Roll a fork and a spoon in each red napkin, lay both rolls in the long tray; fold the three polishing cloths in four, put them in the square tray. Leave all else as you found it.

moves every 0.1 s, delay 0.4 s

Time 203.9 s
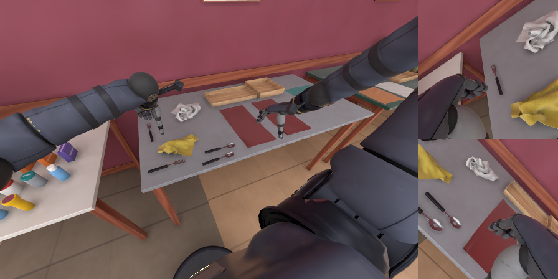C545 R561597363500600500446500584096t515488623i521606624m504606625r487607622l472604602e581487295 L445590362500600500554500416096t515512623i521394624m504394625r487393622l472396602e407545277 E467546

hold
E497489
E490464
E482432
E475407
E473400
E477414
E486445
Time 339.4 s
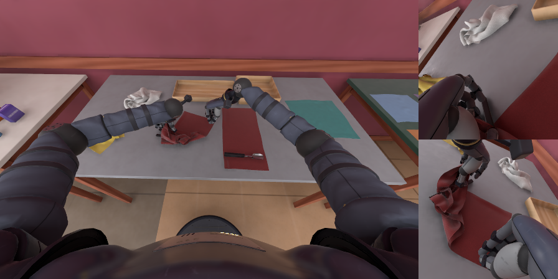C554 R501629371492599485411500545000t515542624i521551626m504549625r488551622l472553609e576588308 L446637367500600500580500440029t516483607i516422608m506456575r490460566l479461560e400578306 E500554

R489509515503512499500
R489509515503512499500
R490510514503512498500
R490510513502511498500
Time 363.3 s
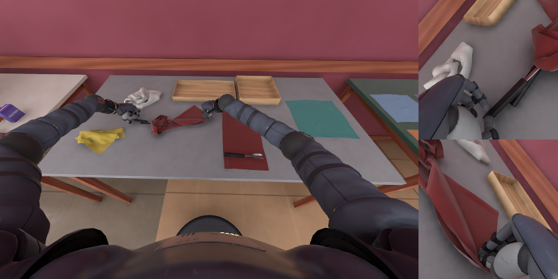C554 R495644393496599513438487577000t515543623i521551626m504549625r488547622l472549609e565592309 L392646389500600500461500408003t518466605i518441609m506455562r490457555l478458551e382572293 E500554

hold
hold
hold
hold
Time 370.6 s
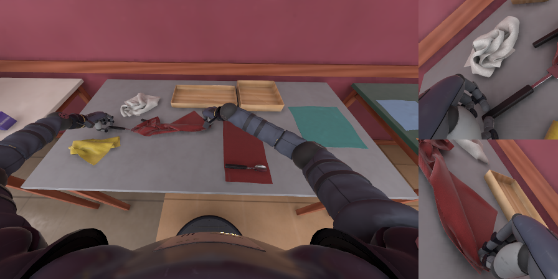C554 R496644380496599514438486577000t515543623i521551626m504549625r488547622l472549609e575597304 L363646377508599513480514403003t517466606i518441609m506455562r490457555l478458551e371574276 E500554

L499500500
hold
hold
hold
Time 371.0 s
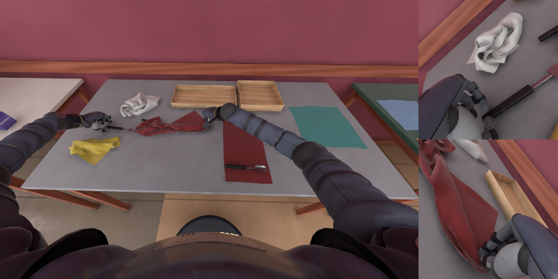C554 R496644380496599514438486577000t515543623i521551626m504549625r488547622l472549609e575597304 L360646377506599513480514403003t517466606i518441609m506455562r490457555l478458551e371575277 E500554

hold
L501500501
hold
hold
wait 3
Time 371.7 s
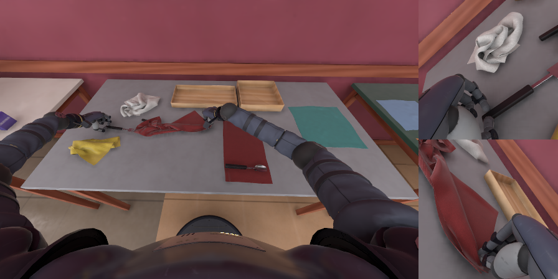C554 R496644380496599514438486577000t515543623i521551626m504549625r488547622l472549609e575597304 L360646377506599513480514403003t517466606i518441609m506455562r490457555l478458551e372575277 E500554

hold
L500500501
L498501501499499501500
L497502501498499502500
L495503502496500502500
L494504502495500502500
L495504501496500501500
R500502501500500499500 L496504500497500501500
hold
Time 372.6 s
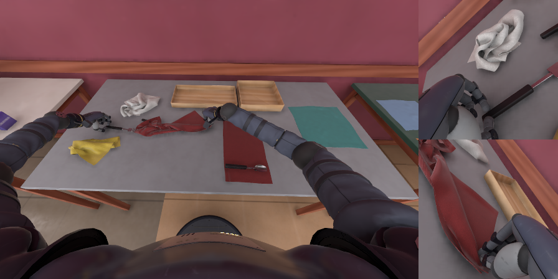C554 R496644380496599514438486577000t515543623i521551626m504549625r488547622l472549609e575597304 L359646377505599511480512403003t517466606i518441609m506455562r490457555l478458551e372575278 E500554

L498504500
hold
hold
Lt499498499i501506497
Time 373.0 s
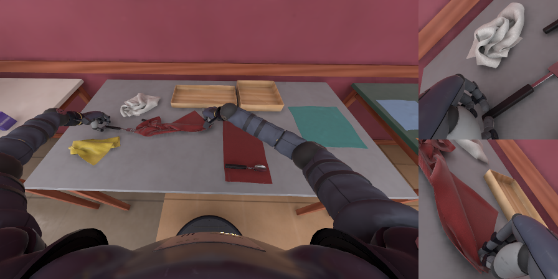C554 R496644380496599514438487577000t515543623i521551626m504549625r488547622l472549609e575597304 L357647378503600506480506402003t517466606i518441608m506455562r490457555l478458551e374575282 E500554

Lt500499500i501502499
Lt500501500i500499500
Lt500502500i500498500
Lt500504500i499496501
R500502500 Lt500505501i499495500
Lt500508502i499490500m500501505r500502504l501502503
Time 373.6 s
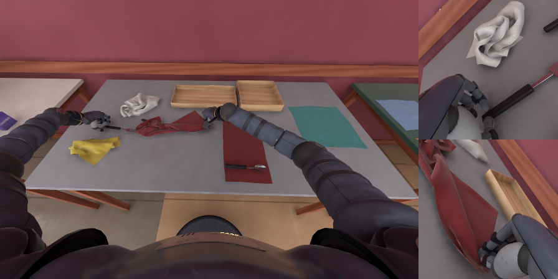C554 R496644380496599514438487577000t515543623i521551626m504549625r488547622l472549609e575597304 L357647378503600505480506402003t517466606i518441608m506455562r490457555l478458551e374575283 E500554

Lt500506501m500502507l500501503
Lt500503500i499495500m500501509r500502507l500502505
Lt500501499m500500506r500500504
Lm500500504r500500502
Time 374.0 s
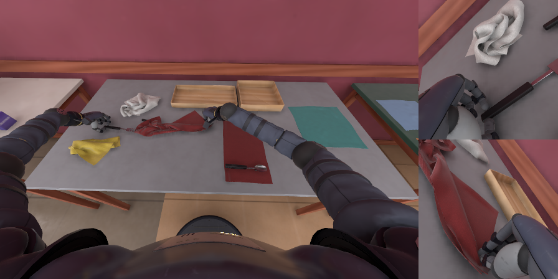C554 R496644380497599514438487577000t515543623i521551626m504549625r488547622l472549609e575597304 L357648378503600505480506402009t517470606i518437608m506455562r490457555l478458551e375575283 E500554

Lm500500502r500500502l501500502
hold
Lm500500501r500500502l501500502
Lr500500502
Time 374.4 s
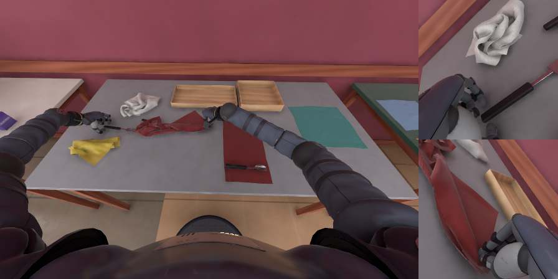C554 R496644380497599514438487577000t515543623i521551626m504549625r488547622l472549609e575597304 L357648378503600505480506402018t517476607i517430608m506457572r490459562l478460556e375575283 E500554

Ll500500501
hold
R500501500 L500499500
R500498500 L501491499
R500493500 L502481499501500501500
R500488500 L503471499502500501500
R501484499 L507466498502500500500e487479485
R503484499 L516470498502500500500e488479485
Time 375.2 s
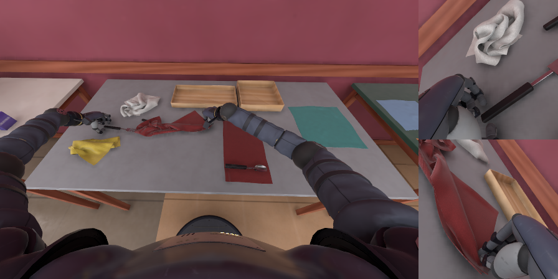C554 R496644380497599514438487577000t514543623i521551626m504549625r488547622l472549609e575597304 L357648378503600505480506402018t517476606i517430608m506457574r490459566l478461559e375575282 E500554

R504484499500501501500 L525477499
R505486499499502501500i499494497m500499499r500504500l500503500 L532484499
R507487498499503500500l500504500 L534488500
R509488497499504500500 L536490500
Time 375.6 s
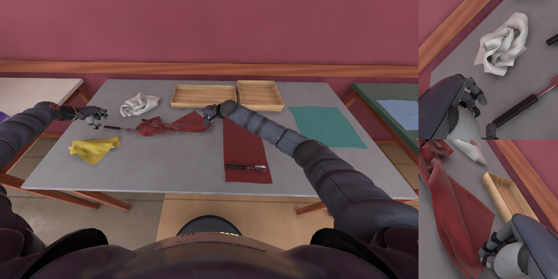C554 R497639380497599514438487577000t515543623i521551626m504549625r488547622l472549609e576595304 L359636377502600508480508402018t517476606i517430608m506457574r490459566l478461559e370568277 E500554

R511490496499504500500 L536490499
R512491496499504500500i500493498 L536490499
R513491496499505501500 L536491499
R512491496498505501500 L536491500
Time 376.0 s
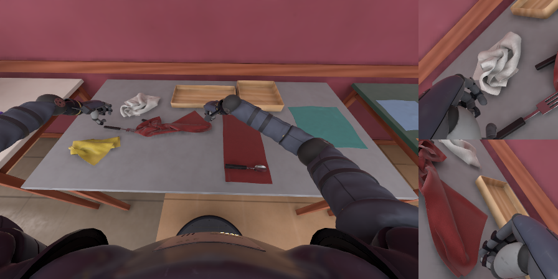C554 R499633379496599513440487579000t514543623i521552626m504549625r488550621l472551609e579594305 L372628377501600509480509402018t517476606i517430608m506457574r490459566l478461559e366563273 E500554

R512491496498504500500 L536491500e502493506
R512491496499504500500 L536490500e503494508
R512491496499505501500 L536490499
R512491496498505501500 L536490499
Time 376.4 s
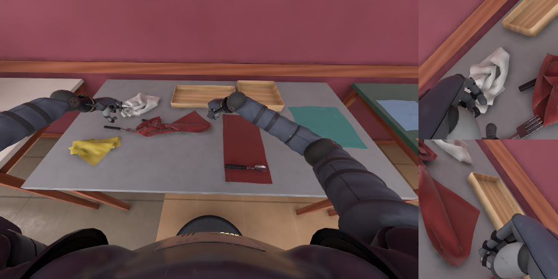C554 R504629377496599512446488583000t515544623i521552626m504549625r488551622l472553609e583593303 L387624376501600509480509402018t517476606i517430608m506457574r490459566l478461559e366561273 E500554

R511491496498504500500 L536490500
R512490496499504500500 L535491500
R511491496499505500500 L534492499
R509493497499504500500 L527493499
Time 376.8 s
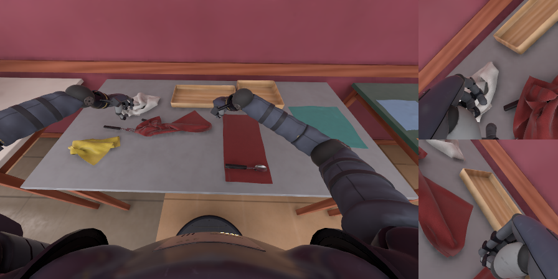C554 R510624376496599511452489587000t515544623i521552626m504549625r488551622l472553609e587592302 L404620376502600509480509402018t517476606i517430608m506457574r490459566l478461559e367558276 E500554

R506495498499502500500 L518495500
L508497500
L502499500
hold
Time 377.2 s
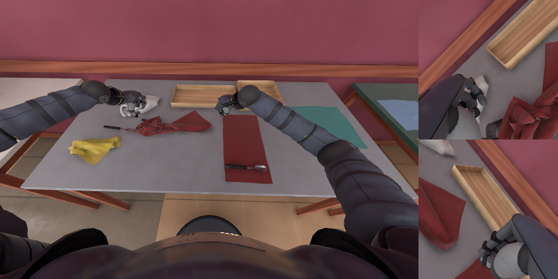C554 R515620374496600509459491591000t515544623i521552626m504549625r488551622l472553609e591590301 L419615376502600508480509402018t517476606i517430608m506457574r490459566l478461559e370559281 E500554

R500500500
hold
hold
R501500500
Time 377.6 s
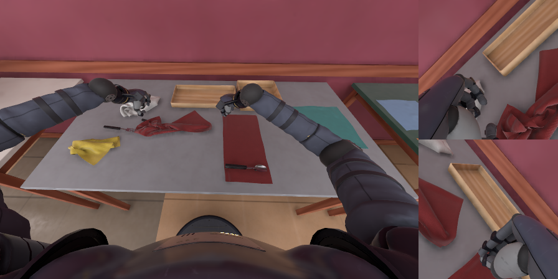C554 R516619373497600508460491591000t515544623i521552626m504549625r488551622l472553609e591590301 L424614376502600508480509402018t517476606i517430608m506457574r490459566l478461559e371559283 E500554

R501500501
hold
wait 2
Lt500500501i500499502m500500501
Lt501505508i500492510m499499511
